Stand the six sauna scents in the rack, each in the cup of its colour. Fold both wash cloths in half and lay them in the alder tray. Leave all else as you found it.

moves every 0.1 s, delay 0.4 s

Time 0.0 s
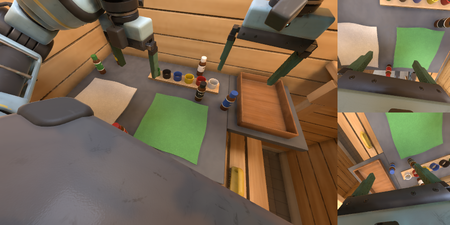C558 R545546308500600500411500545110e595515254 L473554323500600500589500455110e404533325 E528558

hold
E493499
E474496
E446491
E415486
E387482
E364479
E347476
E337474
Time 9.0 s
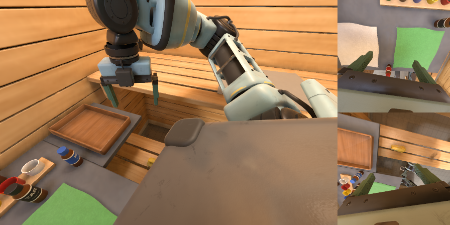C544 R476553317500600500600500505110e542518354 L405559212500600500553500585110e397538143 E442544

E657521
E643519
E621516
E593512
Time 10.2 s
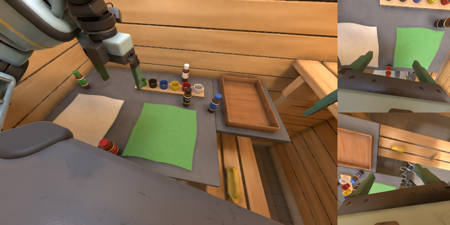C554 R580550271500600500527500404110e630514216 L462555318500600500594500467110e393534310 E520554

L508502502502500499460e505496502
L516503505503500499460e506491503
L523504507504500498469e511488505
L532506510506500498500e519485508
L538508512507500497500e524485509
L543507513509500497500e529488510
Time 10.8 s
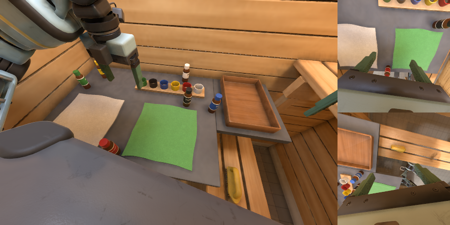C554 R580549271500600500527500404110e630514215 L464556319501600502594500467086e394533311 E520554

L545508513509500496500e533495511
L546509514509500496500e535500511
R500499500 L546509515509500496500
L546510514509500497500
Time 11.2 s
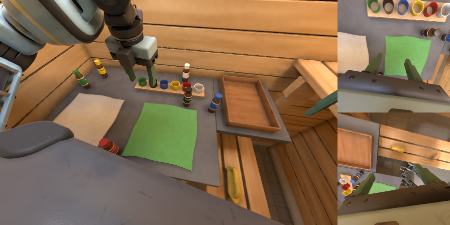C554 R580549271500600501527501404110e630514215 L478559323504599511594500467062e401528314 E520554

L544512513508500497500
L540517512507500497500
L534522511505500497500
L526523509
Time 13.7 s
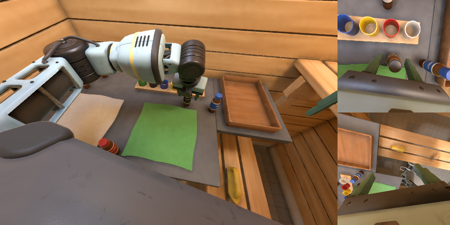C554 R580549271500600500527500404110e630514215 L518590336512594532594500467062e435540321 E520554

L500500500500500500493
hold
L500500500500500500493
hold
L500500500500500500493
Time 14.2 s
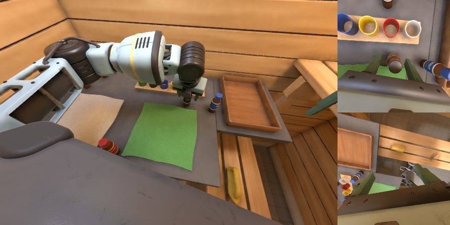C554 R580549271500600500527500404110e630514215 L518590337512594532594500467055e435540321 E520554

hold
L500500500500500500493
hold
L500500500500500500493
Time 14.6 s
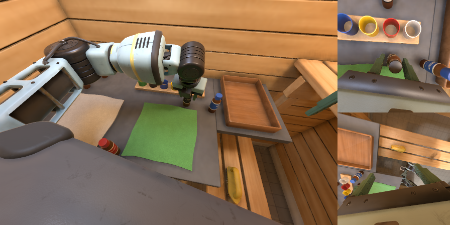C554 R580549271500600500527500404110e630514215 L518590337512594532594500467042e435540321 E520554

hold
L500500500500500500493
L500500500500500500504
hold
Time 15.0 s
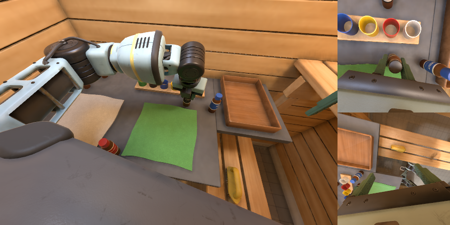C554 R580549271500600500527500404110e630514215 L518590337512594532594500467033e435540321 E520554

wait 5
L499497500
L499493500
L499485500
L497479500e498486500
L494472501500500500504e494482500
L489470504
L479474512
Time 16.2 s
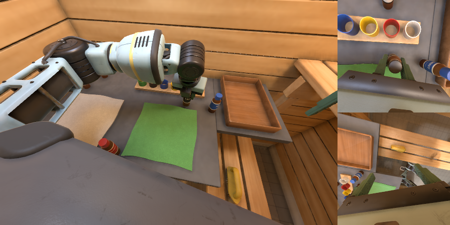C554 R580549271500600500527500404110e630514215 L518588336512594532594500467034e435539321 E520554

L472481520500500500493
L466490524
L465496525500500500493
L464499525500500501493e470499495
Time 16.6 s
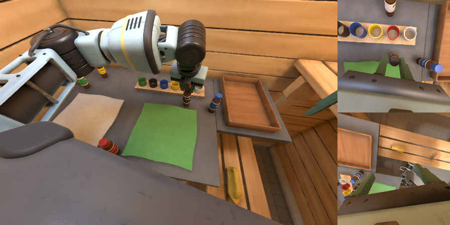C554 R580549271500600500527500404110e630514215 L514576338512594532594500467028e430532321 E520554

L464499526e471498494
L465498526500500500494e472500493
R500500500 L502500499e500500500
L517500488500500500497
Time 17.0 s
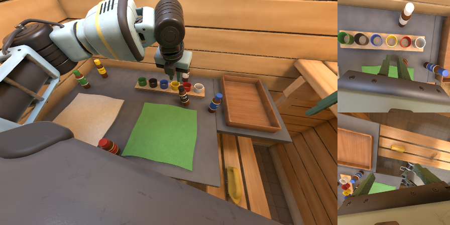C554 R580549271500600501527500404110e630514215 L502573346512594532594499467020e420532320 E520554

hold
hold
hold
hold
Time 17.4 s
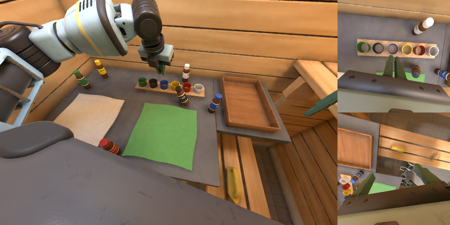C554 R580549271500600500527500404110e630514215 L492573354512594532594499467006e412533318 E520554

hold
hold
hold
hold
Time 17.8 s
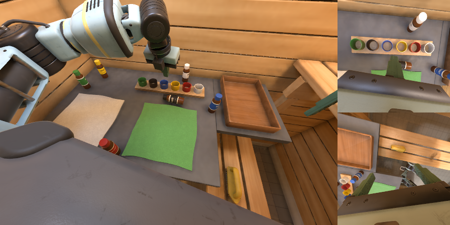C554 R580549271500600500527500404110e630514215 L494573352511594532594500467000e414532318 E520554

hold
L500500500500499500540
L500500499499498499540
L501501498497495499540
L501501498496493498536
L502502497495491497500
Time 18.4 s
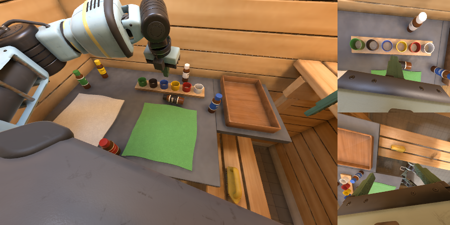C554 R580549271500600501527500404110e630514215 L494573352511594532594500467000e414532318 E520554

L501502497493488496500
L502503496492487496500
L502503496492486496500
L502503496492486496500
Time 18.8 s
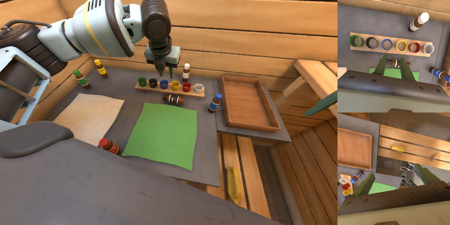C554 R580549271500600500527500404110e630514215 L495573351511595529596497473042e415533319 E520554

L502502496492486496500
L502502495492486496500
L503503495492486496500
L503503496492486496500
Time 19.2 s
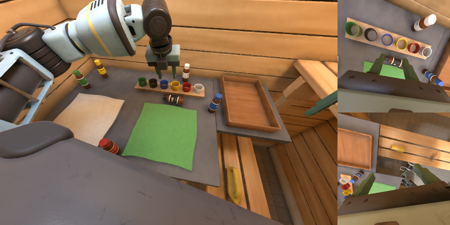C554 R580549271500600500527500404110e630514215 L496574349512597521599490492049e416534319 E520554

L503502496492486496500e499501500
L502502496492486496500
L502502496492486496500
L503502496492486495500
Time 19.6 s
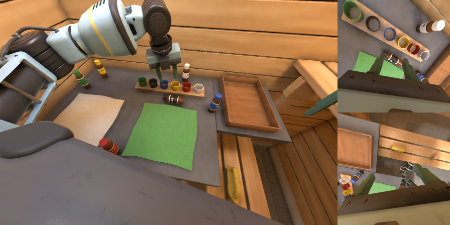C554 R580549271500600501527500404110e630514215 L496575348514598512598484515049e416536319 E520554

L503503496492486495500
L503502497492486496500
L503501497492486496500
L503502496492487496500
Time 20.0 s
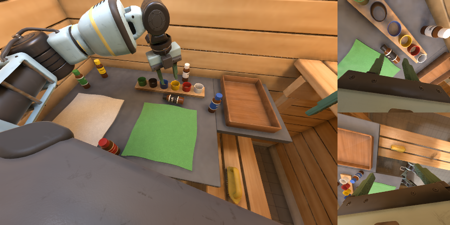C554 R580549271500600501527500404110e630514215 L498575346519598504591481537049e416537319 E520554

L502502496492486496500
L503501496492486495500
L503501496492486495500
L503502496491486496500
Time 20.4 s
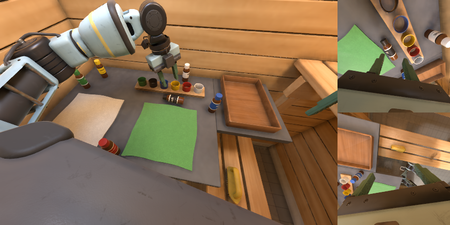C554 R580549271500600501527500404110e630514215 L499576344526597496578482560049e415540319 E520554

L504501497492486496500e495502498
L504502497492486496500e494502498
L503502497492486496500
L503503497492487496500
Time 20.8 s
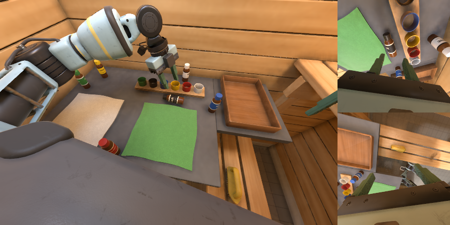C554 R580549271500600501527500404110e630514215 L501577342534594490562485577049e413543318 E520554

L503502497492487495500
L503513497493488496500
L502523498494489497500
L501527499496493498500
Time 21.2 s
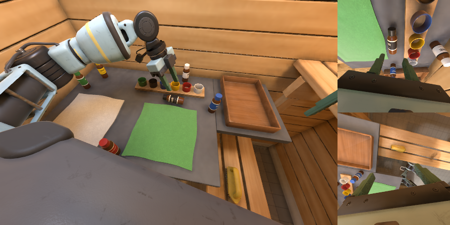C554 R580549271500600500527500404110e630514215 L502578341540591488546491588049e411544317 E520554

L500525500
L500519500
L500511500
L500505500
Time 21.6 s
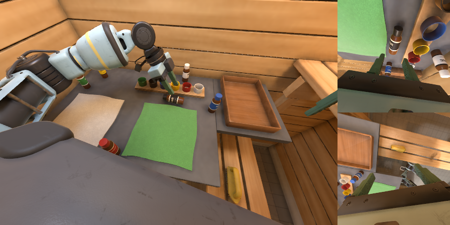C554 R580549271500600501527500404110e630514215 L503583340548587486529499596049e408549316 E520554

L500502500
hold
hold
L500501500
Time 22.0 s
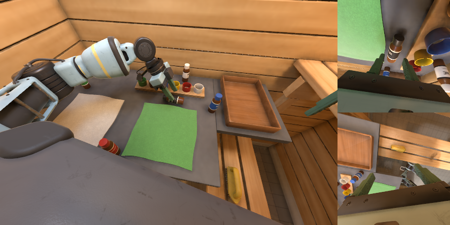C554 R580549271500600501527500404110e630514215 L503591340549586486527500596049e407553315 E520554

L500502500
L500504500
L500505500
L500506500
L500506500
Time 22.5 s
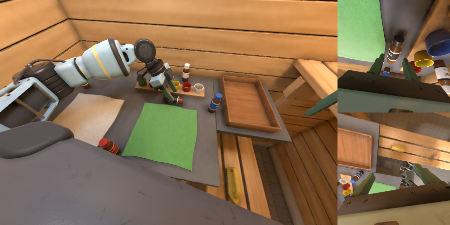C554 R580549271500600501527500404110e630514215 L503592340549586486527500596049e407553315 E520554

L500505500
L500505500
L500506500
L500507500
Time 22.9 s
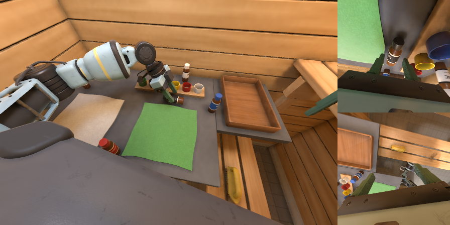C554 R580549271500600500527500404110e630514215 L503594340549586486527500596049e407554315 E520554

L499506500500500499500e498500499
L499506500
L499505500
L500505499
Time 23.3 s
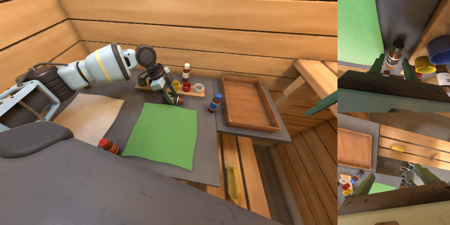C554 R580549271500600500527500404110e630514215 L503597340549586486527500596049e407555314 E520554

L500503500
L500502500
hold
hold
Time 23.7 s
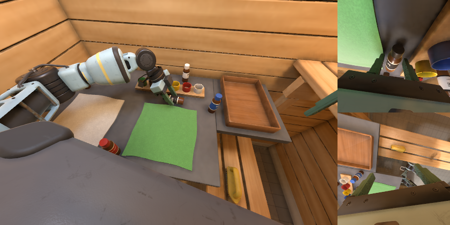C554 R580549271500600500527500404110e630514215 L503599340550586486527500596049e406556314 E520554

L500501500500500500460
L500501500500500500460
L500500500500500500460
L500500500500500500467
hold
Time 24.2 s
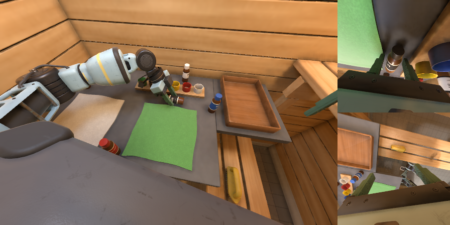C554 R580549271500600500527500404110e630514215 L503600340550586486527500596043e406556314 E520554

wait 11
L500499500
L500498500
L500496500
L500494500
L500494500
L500494500
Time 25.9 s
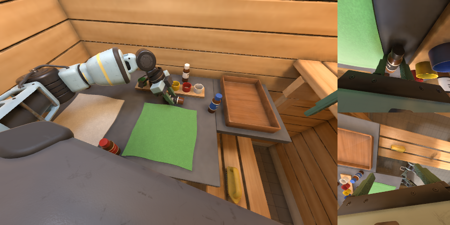C554 R580549271500600500527500404110e630514215 L503600340550586486527500596033e406556314 E520554

L500495500
hold
L500498500
hold
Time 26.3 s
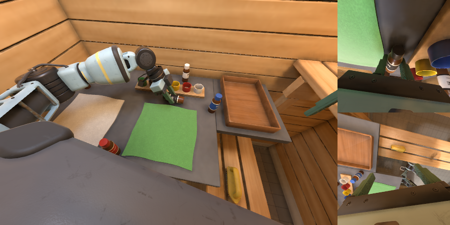C554 R580549271500600500527500404110e630514215 L503598340550586486527500596033e406556314 E520554

hold
hold
hold
L500498500
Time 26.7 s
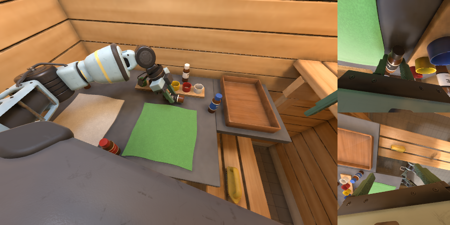C554 R580549271500600500527500404110e630514215 L503597340550586486527500596033e406555314 E520554

L500495500
L501489500
L500484500
L500478500500501501500
L498475500501502502500
L497478500503504504500
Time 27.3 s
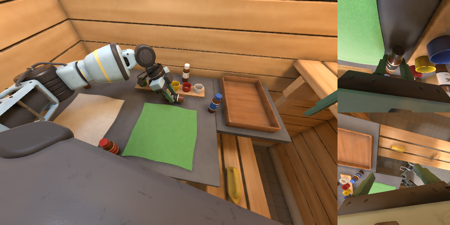C554 R580549271500600500527500404110e630514215 L503596340550586486527500596033e406555314 E520554

L495483500505506507500
L494490500506508509500
L494496500506508509500e508486504
L494498501507508509500
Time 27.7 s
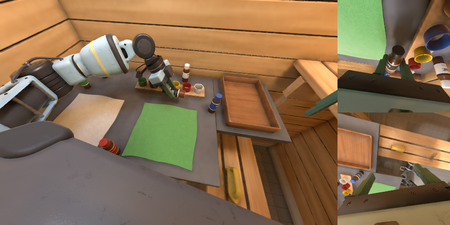C554 R580549271500600500527500404110e630514215 L503587340548586486528500596033e407551315 E520554

L493498502507508509500
L493498501506508510500
L493498501506508510500
L494497501507509509500
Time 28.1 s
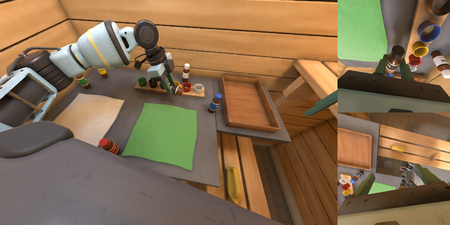C554 R580549271500600500527500404110e630514215 L501583340537592489539496592033e410545317 E520554

L494498501507508509500
L493498501507508509500
L493498501506508509500
L493497501506508509500
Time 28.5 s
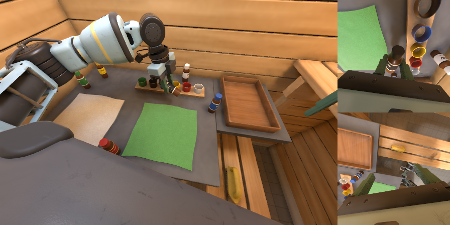C554 R580549271500600500527500404110e630514215 L497582340522597494550494586033e414541318 E520554

L494496502507508509500
L494497501507508510500
L494497501506508510500
L494497502506508509500
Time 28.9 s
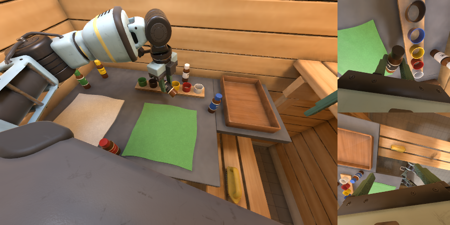C554 R580549271500600500527500404110e630514215 L494581341507600503563493578033e417537319 E520554

L494497502507508509500
L494496503508509508500e503490500
L494497504508509507500
L493497506508509507500
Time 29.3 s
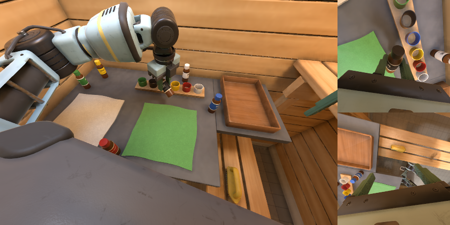C554 R580549271500600500527500404110e630514215 L492580341495599512571495570033e419535320 E520554

L493497507508509506500
L494497508509509505500
L494497509510509504500
L493497509510509503500
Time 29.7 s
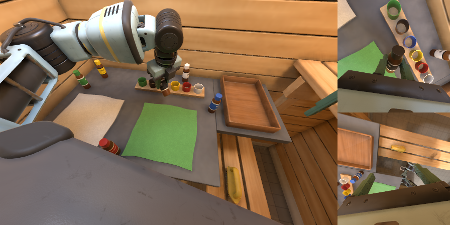C554 R580549271500600500527500404110e630514215 L489579343486596524580497560033e421531320 E520554

L493497509510509502500
L494497509510509502500
L495497510510509503500
L495497510510510503500
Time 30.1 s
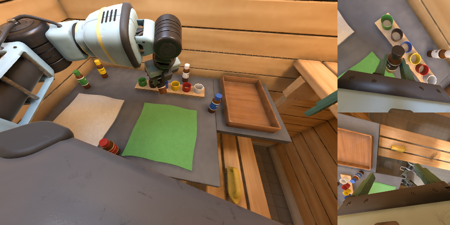C554 R580549271500600501527500404110e630514215 L486577346482590539588497548033e419530319 E520554

L494497509510510503500
L494496509510509503500e487496497
L494496509510509502500e487497495
L494497509510509502500e487499496
